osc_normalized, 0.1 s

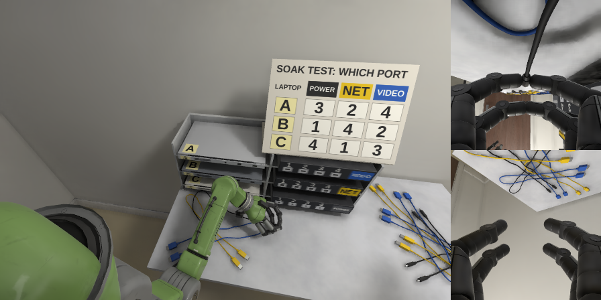R 499 -519 1110, 70 -26 -66, 34 94 0, 45, tips 18 -30 146, 18 31 146, -18 31 146, -18 -31 147. L 516 11 848, 17 -77 -62, 98 21 0, 6, tips 18 11 130, 18 -11 130, -18 -5 129, -18 6 129. Base. Head 25 41. Camera 110 34 1527, 68 32 -66, 42 -91 0

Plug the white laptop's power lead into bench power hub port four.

[0.000, 0.000, 0.000, 0.000, 0.000, 0.000, 0.29, 0.000, 0.000, 0.000, 0.000, 0.000, 0.000, 0.000, 0.000, 0.000, 0.000, 0.000, 0.000, 0.005, -0.059, 0.036, 0.003, 0.002, 0.135, 1.00, 0.000, 0.000, 0.000, 0.000, 0.000, 0.000, 0.000, 0.000, 0.000, 0.000, 0.000, 0.000, 0.000, 0.000, 0.000, 0.000, 0.000]
